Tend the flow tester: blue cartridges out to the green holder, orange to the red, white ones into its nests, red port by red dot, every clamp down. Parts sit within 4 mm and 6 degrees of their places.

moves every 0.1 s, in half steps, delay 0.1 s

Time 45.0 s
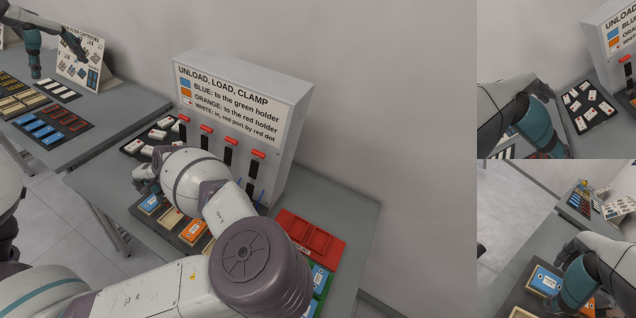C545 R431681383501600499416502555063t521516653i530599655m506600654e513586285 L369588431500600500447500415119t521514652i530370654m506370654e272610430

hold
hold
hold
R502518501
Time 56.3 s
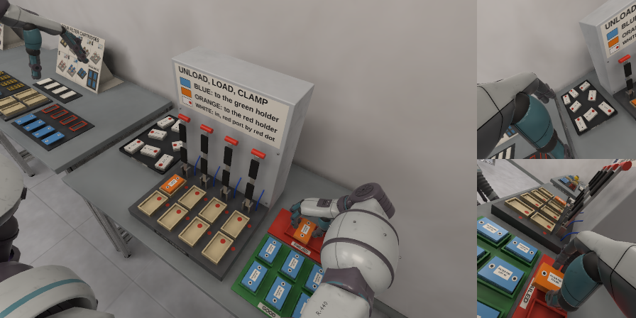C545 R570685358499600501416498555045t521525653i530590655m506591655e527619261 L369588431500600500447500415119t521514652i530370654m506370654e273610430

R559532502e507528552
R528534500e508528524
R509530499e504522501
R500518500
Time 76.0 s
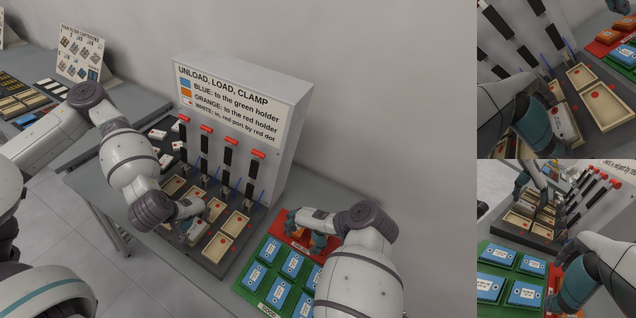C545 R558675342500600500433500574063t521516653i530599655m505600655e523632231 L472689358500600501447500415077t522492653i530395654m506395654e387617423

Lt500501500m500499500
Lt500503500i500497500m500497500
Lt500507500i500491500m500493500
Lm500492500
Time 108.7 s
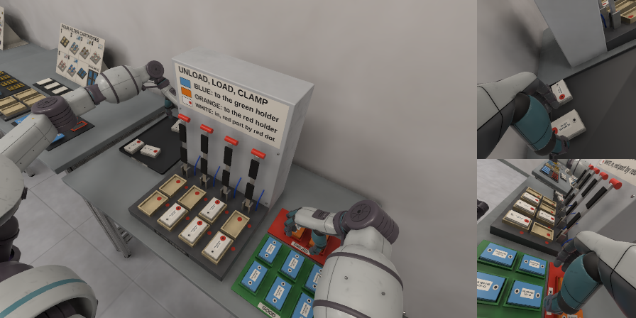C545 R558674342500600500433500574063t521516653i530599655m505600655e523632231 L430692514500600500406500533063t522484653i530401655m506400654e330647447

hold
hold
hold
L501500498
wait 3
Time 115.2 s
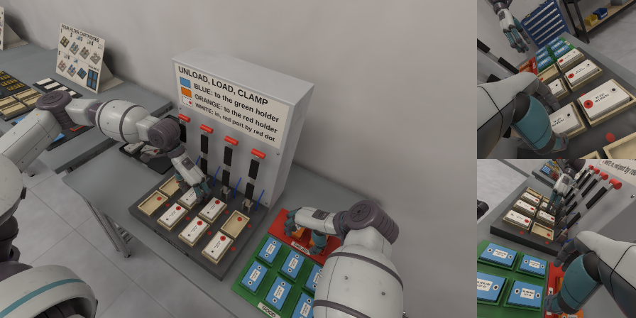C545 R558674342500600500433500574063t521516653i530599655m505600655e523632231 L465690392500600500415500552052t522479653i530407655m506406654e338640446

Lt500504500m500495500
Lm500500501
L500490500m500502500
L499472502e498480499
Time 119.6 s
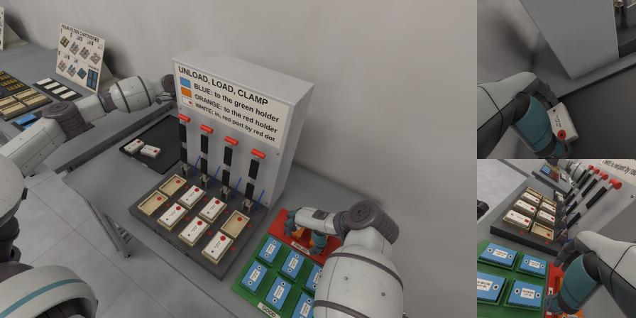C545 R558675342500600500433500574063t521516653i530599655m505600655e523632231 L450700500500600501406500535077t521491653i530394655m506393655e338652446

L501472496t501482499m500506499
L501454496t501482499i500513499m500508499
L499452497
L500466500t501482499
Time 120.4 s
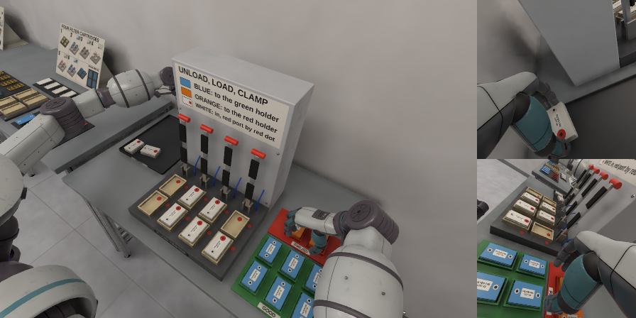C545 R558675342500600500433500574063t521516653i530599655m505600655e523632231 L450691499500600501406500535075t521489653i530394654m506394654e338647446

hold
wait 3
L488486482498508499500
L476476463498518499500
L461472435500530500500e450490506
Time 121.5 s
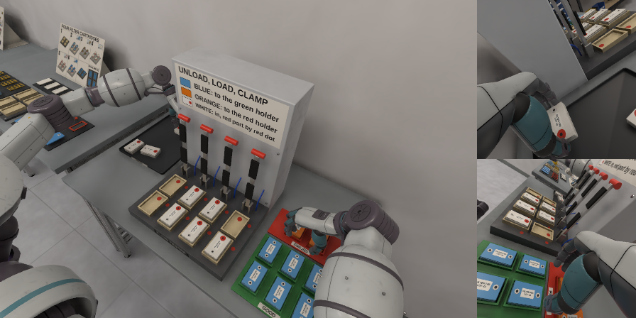C545 R558674342500600500433500574063t521516653i530599655m505600655e523632231 L441685482501600501419500559075t521489653i530394654m506394654e325646447

L440480384498552499500e449504499
L447480378496552500500e460504497
L458484372496550500500e475504499
L468488369496550499500e489506500
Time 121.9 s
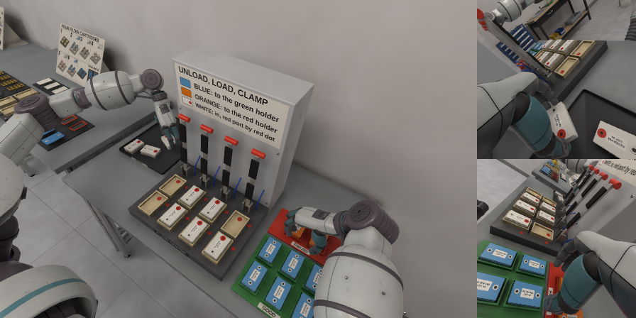C545 R558674342500600500433500574063t521516653i530599655m505600655e523632231 L429682459503600501445501584075t521489653i530394654m506394654e314647447

L474490369498550499500e500504500
L478490371498550499500e506502500
L483494369498550499500e521504502
L487492370498550499500e533504502
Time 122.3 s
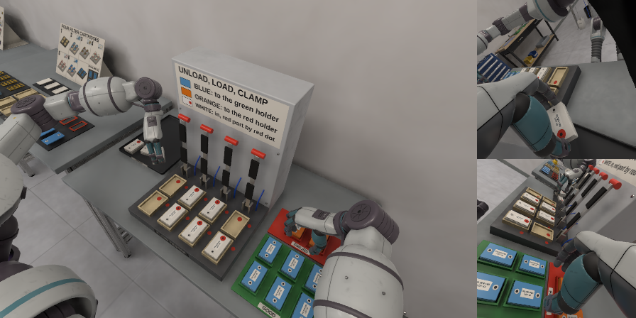C545 R558674342500600500433500574063t521516653i530599655m505600655e523632231 L423679433505600500477501597075t521489653i530394654m506394654e312647447

L493490370498550499500e544500502
L499490371498552499500e562498501
L507492372501554498500e575498500
L525498383501558498500e603498495
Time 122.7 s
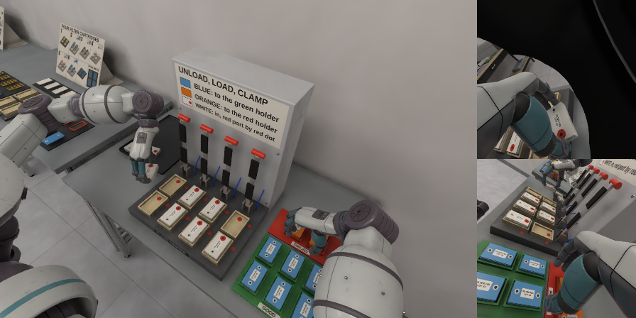C545 R558675342500600500433500574063t521516653i530599655m505600655e523632231 L422677407506600499511500599075t521489653i530394654m506394654e320647447

L539508401501558498500e620502489
L542520431500548500500e604508487
L533528455500534500500
L515532478500518500500
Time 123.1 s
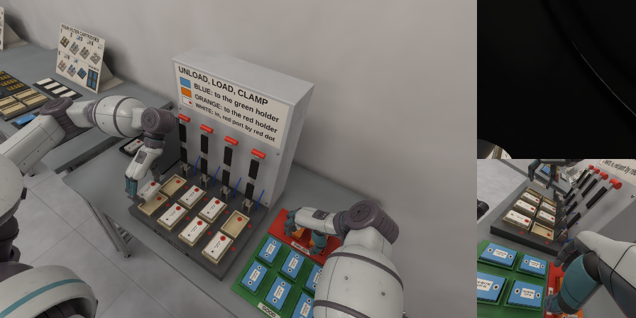C545 R558675342500600500433500574063t521516653i530599655m505600655e523632231 L428679387507600498548498588075t521489653i530394654m506394654e341647446

L503530493
L498518499
hold
L500500500
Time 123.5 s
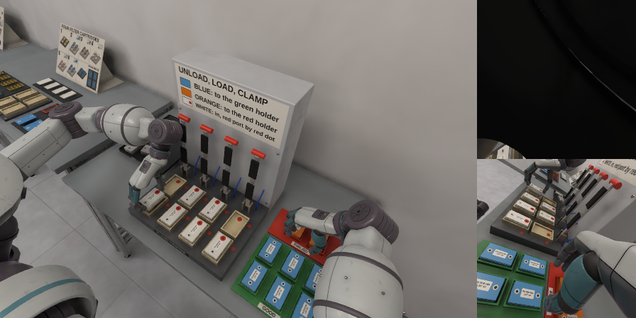C545 R558674342500600500433500574063t521516653i530599655m505600655e523632231 L430684384507600497555499584075t521489653i530394654m506394654e345651445

hold
hold
hold
L499510502
L499518502t501486499i499509500m500505500
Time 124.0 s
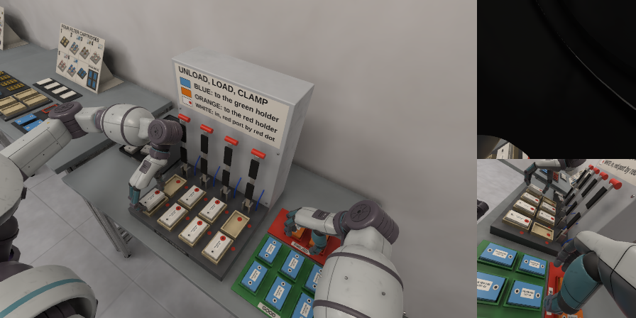C545 R558675342500600500433500574063t521516653i530599655m505600655e523632231 L430684384507600497555498584075t521489653i530394654m506394654e345651445

L499524502t500495500i500503500m500502500
L500522500t500501500i500499500m500499500e493506502
L498514499
L498504499i500499500m500499500
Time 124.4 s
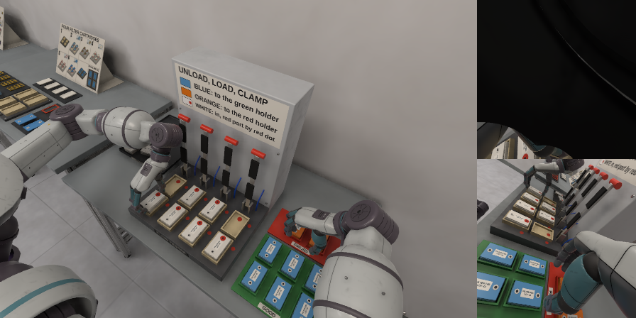C545 R558675342500600500433500574063t521516653i530599655m505600655e523632231 L430689384507600497555499584077t521491653i530393654m506393654e344653445

L500500500t500501500i500499500m500499500
Lt500503500i500497500m500497500
Lt500507500i500493500m500494500
Lt500507500m500493500
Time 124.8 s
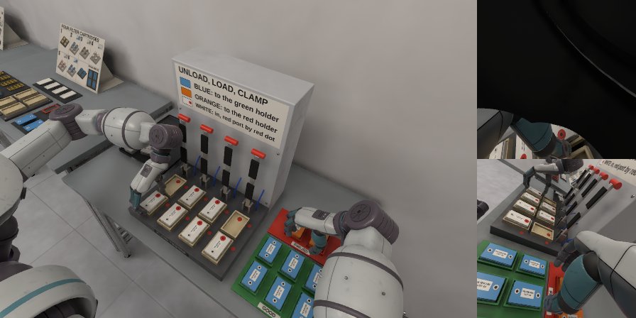C545 R558675342500600500433500574063t521516653i530599655m505600655e523632231 L430689384507600497555498584080t521492653i530392654m506391654e344653445

Lm500496500
L500498500
L499484502
L497466503500498500500
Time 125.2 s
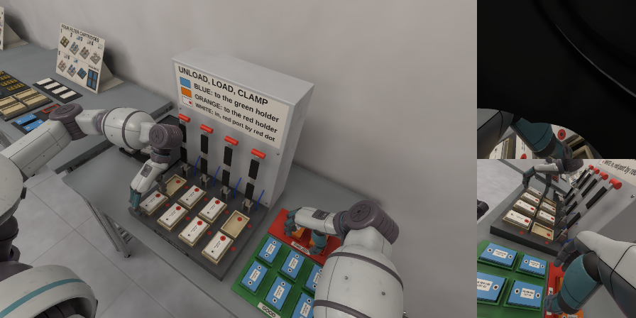C545 R558675342500600500433500574063t521516653i530599655m505600655e523632231 L430689384507600497555498584093t521499653i530385654m506385654e344653445

L482458514500494500500
L464460531500488500500t500498500i500503500m500502500e451478509
L445476562499484502500t500494500i500506500m500505500e420486512
L436488591499484502500t500491500i500509500m500509500e406494510
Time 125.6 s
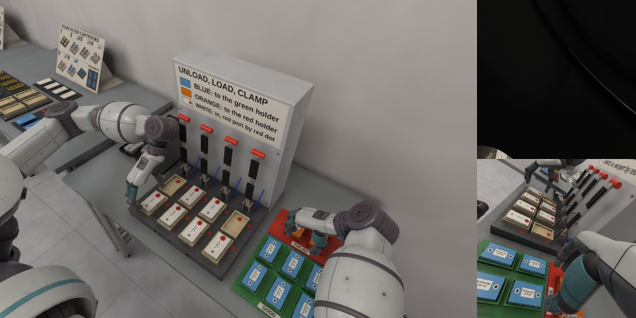C545 R558675342500600500433500574063t521516653i530599655m505600655e523632231 L426682387507600498551498586092t521499653i530386654m506386654e340649446

L445502612500488504500t500489500i500510500m500511500e414504507
L462510623500494504500t500490500i500506500m500510500e441504503
L476514626502496505500t500496500i500506500m500505500e457478500
L478514627502494505500t500497500m500503500e460458499
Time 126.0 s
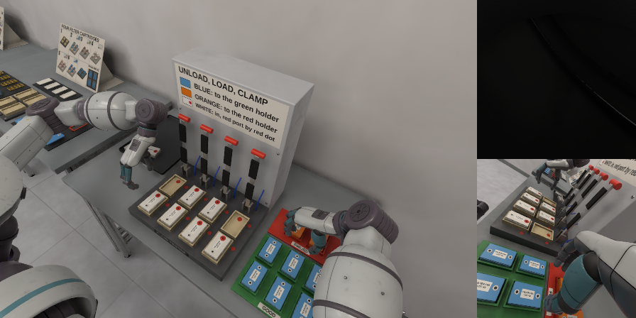C545 R557674342500600500433500574063t521516653i530599655m505600655e523632231 L415681408505600498544499590069t521487653i530397654m506397654e323649447

L476510626502492505500t500499500i500502500m500501500e467446498
L474512627502490505500t500493500i500505500m500503500e477456498
L477518629505490504500t500499500i500501500m500501500e488458497
L481526630505490504500t500496500i500503500m500502500e499462497
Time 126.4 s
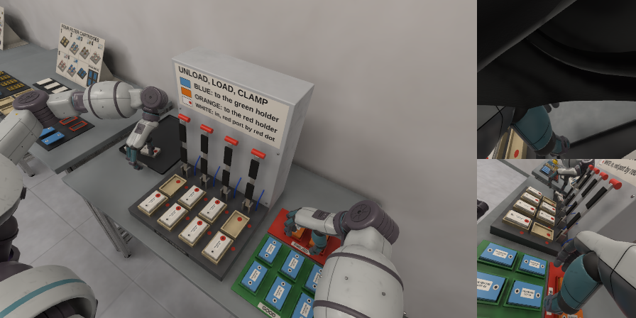C545 R558674342500600500433500574063t521516653i530599655m505600655e523632231 L410684433502600498539501592062t521484653i530401654m506400654e316641447

L483526620503492503500t500502500i500498500m500499500e503468497
L485526604504492501500e509484499
L490528569m500499500e508502501
L495526539504498501500e506508500
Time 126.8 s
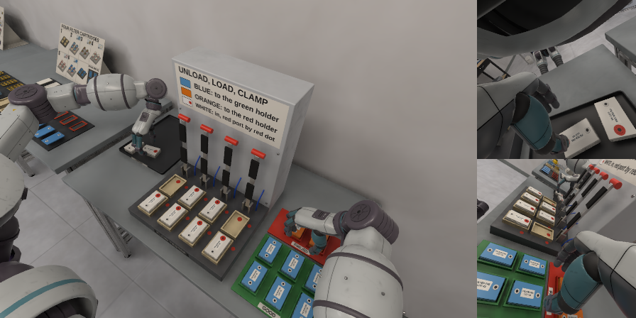C545 R558675342500600500433500574063t521516653i530599655m505600655e523633231 L406689457501600498533502594061t521482653i530401654m506401654e316636447

L499518514e504504500
L500506504
hold
hold
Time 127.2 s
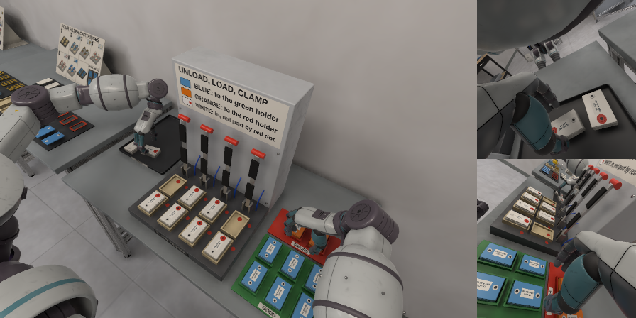C545 R558674342500600500433500574063t521516653i530599655m505600655e523632231 L405692463500600499532501595062t521483653i530401654m506401654e317637447

hold
hold
L502520501
L504538501502498501500t500498500i500502500m500502500
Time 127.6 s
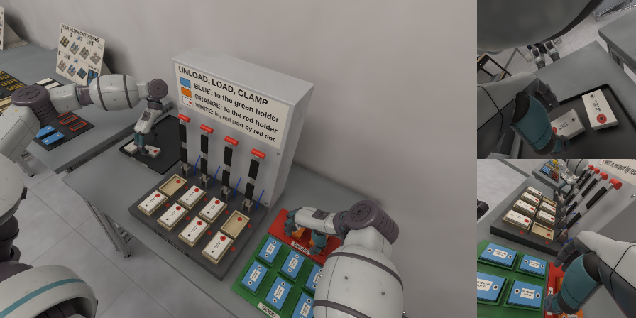C545 R558675342500600500433500574063t521516653i530599655m505600655e523632231 L405692463500600500532500595062t521483653i530401654m506401654e317637447

L501544503t500494500i500505500m500505500
L502532501t500491500i500508500m500508500
L500516500t500489500i500510500m500510500
Lt500499500i500501500m500501500
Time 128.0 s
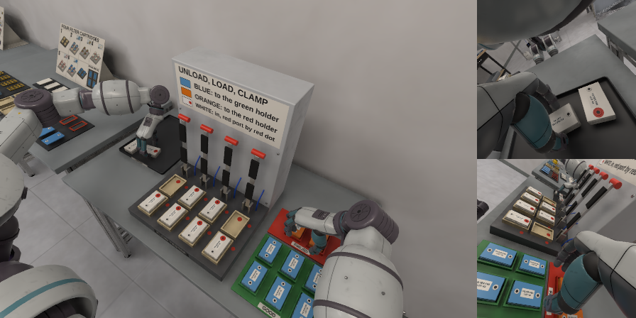C545 R558675342500600500433500574063t521516653i530599655m505600655e523632231 L406700463499600500531500595049t521477653i530407654m506407654e317641447

Lt500495499i500503500m500500499
L500498500t501488498i500506499m500502499
L500484500t501483497i499510498m500505499e496488499
L498468499t501485497e494482498
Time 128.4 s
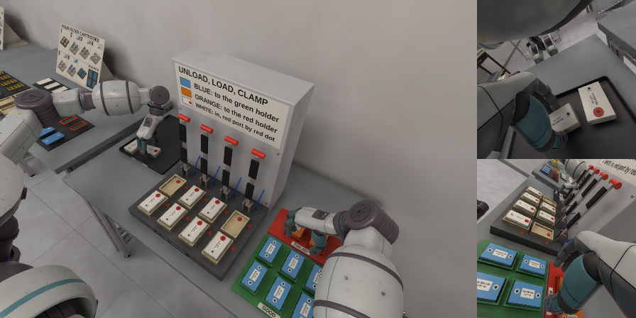C545 R558675342500600500433500574063t521516653i530599655m505600655e523632231 L406700463500600500531500595046t521474653i530408655m506408654e317641447

L499454497t501483497i500513498m500508499e499476497
L499450497e499476497
L500466500
hold
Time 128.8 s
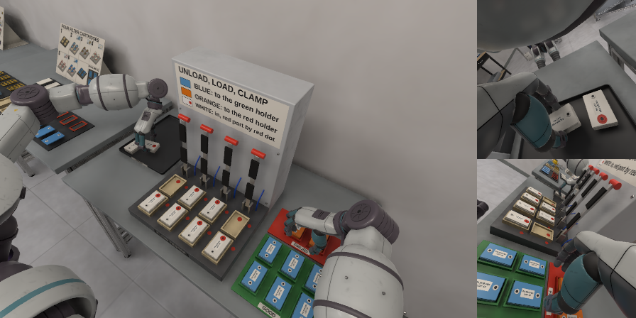C545 R558674342500600500433500574063t521516653i530599655m505600655e523632231 L405691463500600501531500595045t521474653i530409655m506409655e317636447

hold
hold
hold
L507486483500490500500
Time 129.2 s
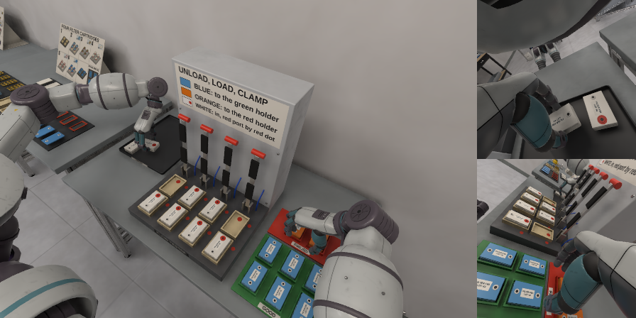C545 R558675342500600500433500574063t521516653i530599655m505600655e523632231 L406691463500600500531500595045t521474653i530410655m506409655e317636447

L516474465500478500500
L529470438501462498500e477484498
L539472417499448497500e469484496
Re500502500 L548472399499438497500e461486495
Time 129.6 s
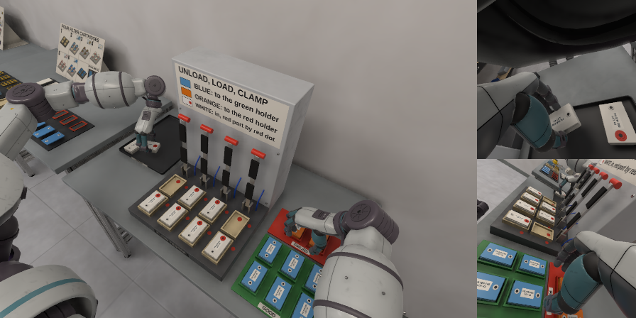C545 R558675342500600500433500574063t521516653i530599655m505600655e523632231 L410686454499600501513499599045t521474653i530410655m506409655e315634446

L556472391498434499500e461488495
L564476392496432499500e472484495
L571478395497432497500e479474494
L574482400498432495500e485470494
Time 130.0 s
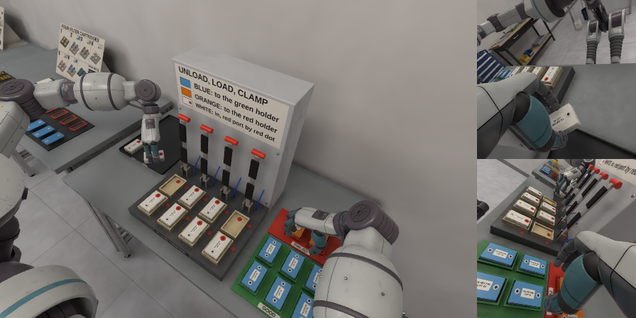C545 R558675342500600500433500574063t521516653i530599655m505600655e523633231 L422681433498600501467499595045t521474653i530410655m506409655e309631445

L571490401498432495500e494468493
L572494410498434495500e503462493
L571500418498440495500e514452491
L559510433498452495500e523460492
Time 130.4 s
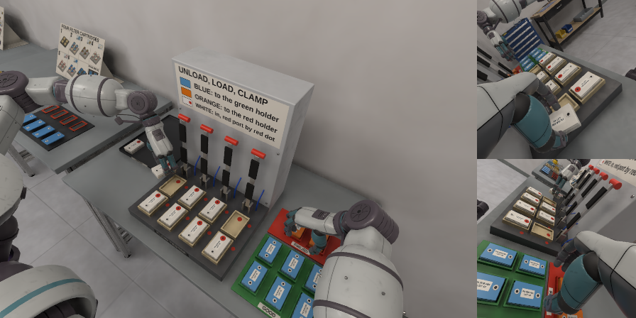C545 R558674342500600500433500574063t521516653i530599655m505600655e523632231 L436679415498600501429498570045t521474653i530410655m506409655e309623444

L543518450500468496500
L524524473500484496500
L508526490499494497500
L500518500
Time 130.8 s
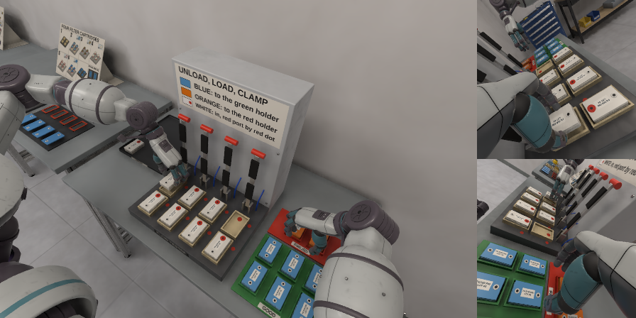C545 R558675342500600500433500574063t521516653i530599655m505600655e523632231 L444683406500600500416499555045t521474653i530410655m506409655e314616443

hold
hold
hold
L502508501
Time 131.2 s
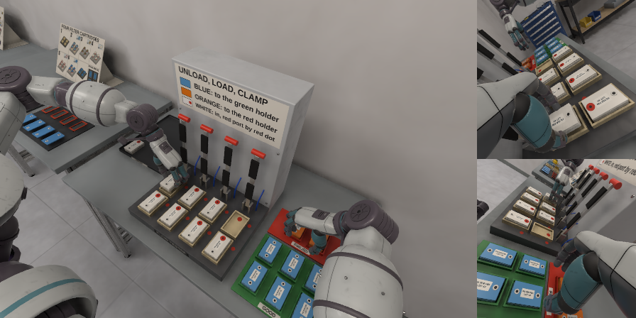C545 R558675342500600500433500574063t521516653i530599655m505600655e523632231 L444685406500600500416500554045t521474653i530410655m506409655e314618443

L502518501t501487498i499508499m500505499
L502526501t500496500i500503500m500502500
L500524500t500501500i501500500m500499500
L500516500i500499500
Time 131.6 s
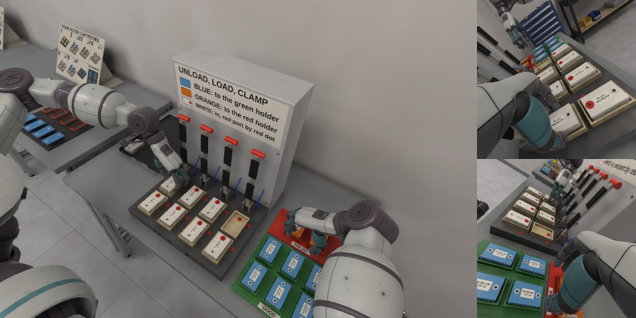C545 R558675342500600500433500574063t521516653i530599655m505600655e523632231 L444688406500600500416500554046t521476654i530409655m506409655e314619444

Lm500499500
Lt500500499i500499500m500499500
Lt500502500i500497500m500497500
Lt500507500i500493500m500494500
Lt500507500m500494499
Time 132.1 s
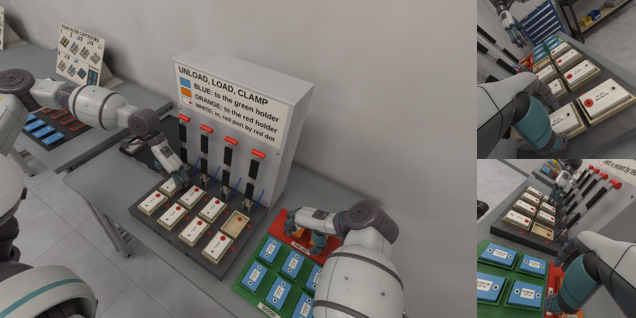C545 R558674342500600500433500574063t521516653i530599655m505600655e523632231 L444690406500600500416500554050t521477653i530407655m506407655e314621444

hold
Lt500501500m500498500
L500496500
L500480500e500482496
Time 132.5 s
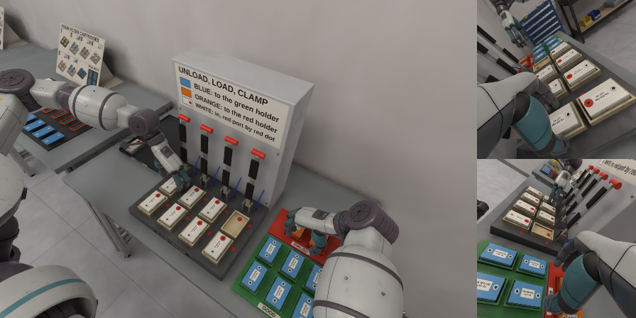C545 R558675342500600500433500574063t521516653i530599655m505600655e523632231 L444690406500600500416500554062t521484653i530401655m506400654e314621444

L499464502
L486456518
L466464538t500499500i500501500m500502500
L438476566t501496500i500502500m500501500e427510495
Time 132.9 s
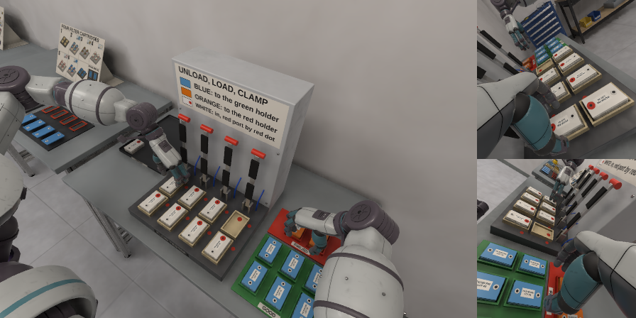C545 R558675342500600500433500574063t521516653i530599655m505600655e523632231 L443683408500600500416500554062t521483653i530401655m506400655e313618443

L417490586t500499500i500501500m500501500e409520492
L408498597m500501500e407526489
L407504599t500501500e408534488
L409508600e418530485
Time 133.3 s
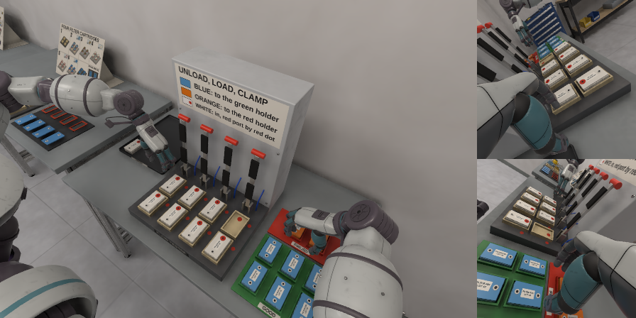C545 R557674342500600500433500574063t521516653i530599655m505600655e523633231 L426681425501600500416501554059t521481653i530402655m506402655e296622442

L407514599501498503500e425530483
L407514601e432526482
L404516598e433528480
L404520596e441528481
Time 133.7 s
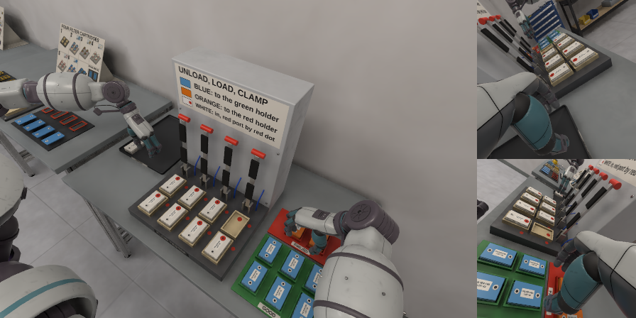C545 R558674342500600500433500574063t521516653i530599655m505600655e523632231 L407683445501600500416501554059t521482653i530402655m506402655e280628438

L409522595e452520481
L418524588e463516485
L430528575e472516489
L455532555
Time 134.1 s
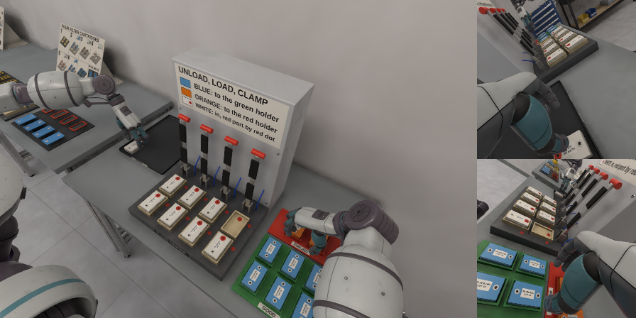C545 R558675342500600500433500574063t521516653i530599655m505600655e523632231 L389688463501600500416501554059t521482653i530402655m506402655e269633434

L475534535
L492524516
hold
hold
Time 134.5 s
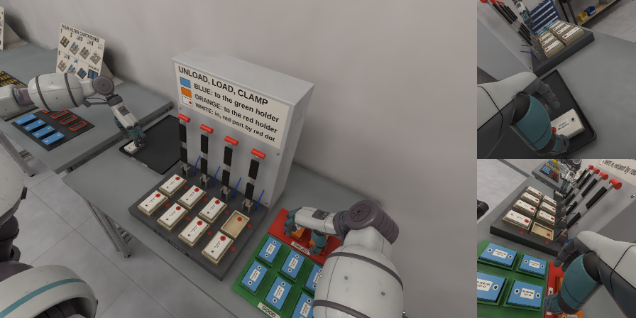C545 R558675342500600500433500574063t521516653i530599655m505600655e523632231 L384693470500600500416500554059t521482653i530402655m506402655e267636433

hold
L502516501500498500500
L504530501
L502534501
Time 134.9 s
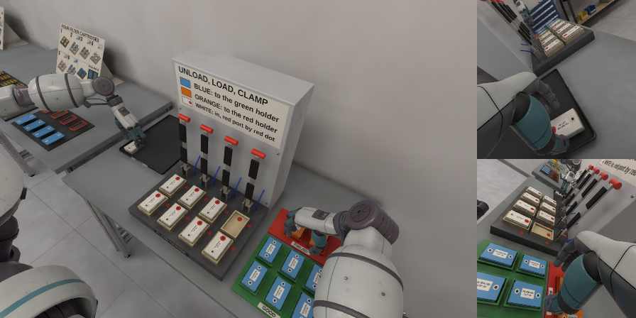C545 R558674342500600500433500574063t521516653i530599655m505600655e523632231 L385695469500600500415500553059t521482653i530402655m506402655e267636434

L502526501t500498500i500502500m500502500
L503518499t500495500i500506500m500506500
L503512499t500492500i500509500m500509500
Lt500490500i500506500m500505500
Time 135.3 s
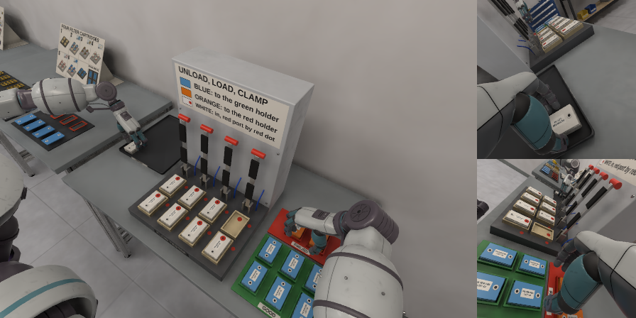C545 R558675342500600500433500574063t521516653i530599655m505600655e523632231 L385700470500600500415500553052t521479653i530406655m506406655e267638434

Lt500496500i500506500m500505500
L500502500t500498499i500504499m500502499
L500500500t501491498i500508498m500504498
L500486500t501483497i499511497m500505498e502490501
Re500500500 L500470500t501482497e501484498
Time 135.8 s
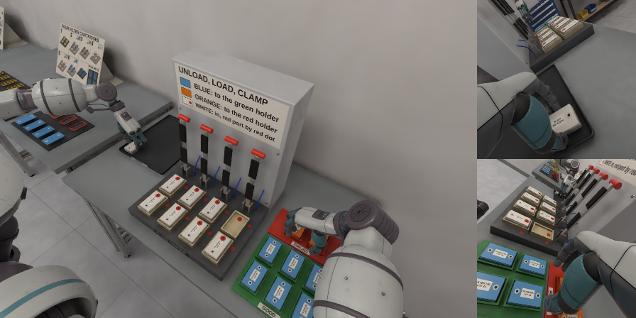C545 R558675342500600500433500574063t521516653i530599655m505600655e523632231 L385700469500600500415500553046t521477653i530411655m506410654e268639434

L500454500t501481497i500511498m500506499e499480497
L502448501
L500468500t502482497
L500486500i499512498
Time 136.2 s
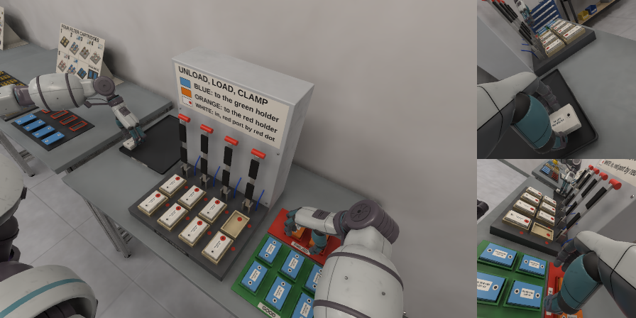C545 R558674342500600500433500574063t521516653i530599655m505600655e523632231 L385692469500600500415500553045t521476653i530411655m505410654e268635434

hold
hold
hold
L511488483
